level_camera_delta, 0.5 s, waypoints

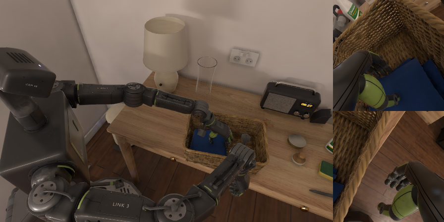R 227 791 346, -45 87 22, 79 50 -36, 40, tips 14 19 124, 21 74 125, 4 75 125, -12 75 121, -27 77 109. L 230 813 537, 3 100 -1, -98 3 22, 47, tips 15 -16 124, 21 -78 125, 4 -78 125, -12 -79 121, -27 -81 109. Camera 863, -2 73 68, 100 3 0

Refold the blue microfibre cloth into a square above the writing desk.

R500500500500500500499t500500500i500500500m500499500r500499500l500499500 L492510501t500500500i500500500m500501500r500500500l500500500
